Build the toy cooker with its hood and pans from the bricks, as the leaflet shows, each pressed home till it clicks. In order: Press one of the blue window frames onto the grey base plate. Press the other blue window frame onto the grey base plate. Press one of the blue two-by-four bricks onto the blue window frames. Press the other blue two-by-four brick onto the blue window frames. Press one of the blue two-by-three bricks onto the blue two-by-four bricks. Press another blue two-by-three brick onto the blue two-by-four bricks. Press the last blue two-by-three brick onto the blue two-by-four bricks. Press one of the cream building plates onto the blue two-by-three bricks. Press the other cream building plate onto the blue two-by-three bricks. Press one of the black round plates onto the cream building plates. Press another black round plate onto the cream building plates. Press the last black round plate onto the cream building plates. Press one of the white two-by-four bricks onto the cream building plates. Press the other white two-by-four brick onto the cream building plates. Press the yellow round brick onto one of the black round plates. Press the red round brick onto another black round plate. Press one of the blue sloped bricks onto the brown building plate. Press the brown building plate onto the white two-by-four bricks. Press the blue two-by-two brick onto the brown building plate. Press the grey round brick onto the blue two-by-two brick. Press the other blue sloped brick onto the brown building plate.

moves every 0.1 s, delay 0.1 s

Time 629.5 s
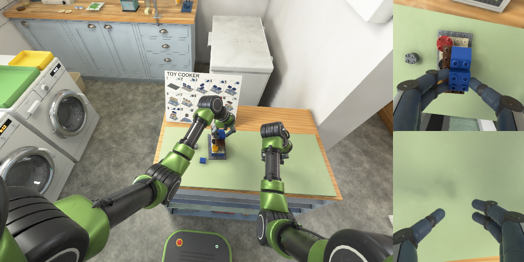C556 R592702347500600500401500513042t500470645i512529646m488529646e560654264 L531687371501600501600499500028t500524645i512479647m488479646e471641295

hold
hold
hold
L499500500
L499501501499499500500
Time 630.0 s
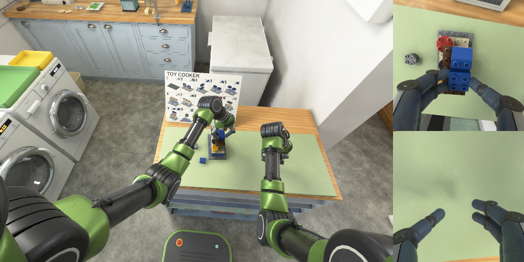C556 R592702347500600500401500513042t500470645i512529646m488529646e560654264 L531687371500600501600500499028t500524645i512479647m488479646e471641295

hold
hold
hold
hold
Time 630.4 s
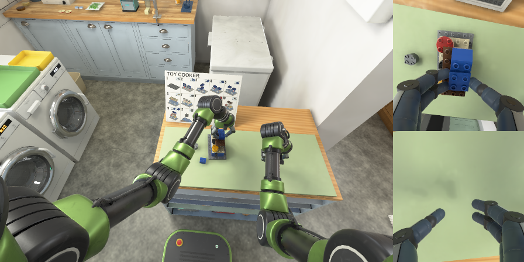C556 R592702347500600500401500513042t500470645i512529646m488529646e560654264 L531688372500600500600500500028t500524645i512479647m488479646e471641296

L500500498501501500500
L500501498
L500502498
hold
L499501499
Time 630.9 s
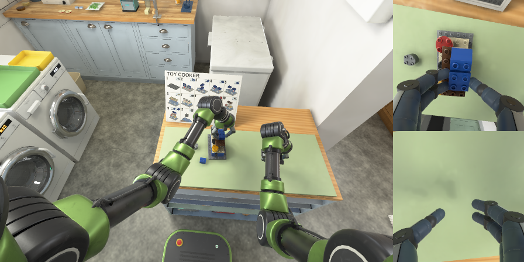C556 R592702347500600500401500513042t500470645i512529646m488529646e560654264 L531688372500600501600500500028t500524645i512479647m488479646e471641296

L499501499
L499501499
hold
L499501499
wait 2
Lt500497499i500503499m500502500
Lt500501500i500501500m500500501
Lt500502500i500498500m500498500
Lt500503500i500497500m500497500
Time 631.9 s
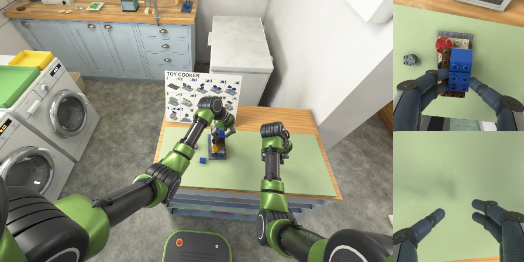C556 R592702347500600500401500513042t500470645i512529646m488529646e560654264 L531689372500600501600500499029t500524645i512479647m488478647e471641296

Lt500503500i500496500m500496499
hold
Lt500501500i500497500m500498500
hold
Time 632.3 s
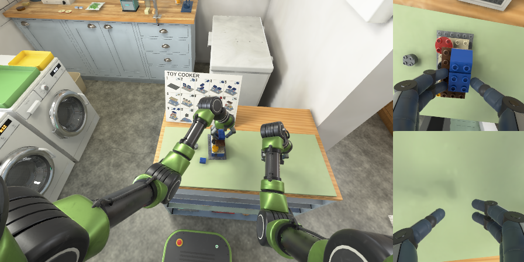C556 R592702347500600500401500513042t500470645i512529646m488529646e560654264 L531689371500600501600500499036t500528645i512475647m488474646e471641295

hold
Lm500499500
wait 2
L499493499
L499487498
L500482499
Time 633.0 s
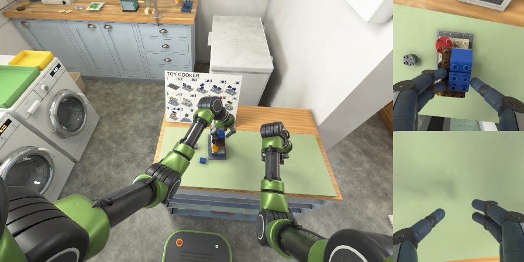C556 R592702347500600500401500513042t500470645i512529646m488529646e560654264 L531688371500600501600500499037t500528645i512473647m488473646e471641296

L500482499499500500500t500497500i500505500m500504500
L500487500t500496500
L500493500t500496500i500506500m500505500
L500497500t500496500i500506499m500504500
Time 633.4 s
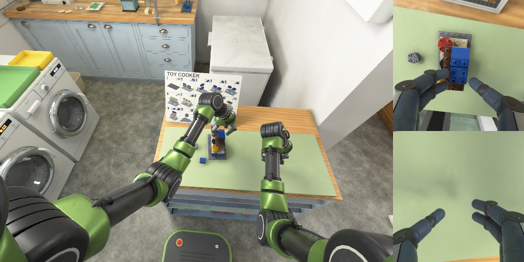C556 R592702347500600500401500513042t500470645i512529646m488529646e560654264 L532683372500600500600500499030t500524645i512478647m488477646e472640297

Lt500496500i500506500m500504500
Lt500496500i500505500m500504500
L499499499t500496500i500505500m500504500
Lt500496500i500505500m500504500
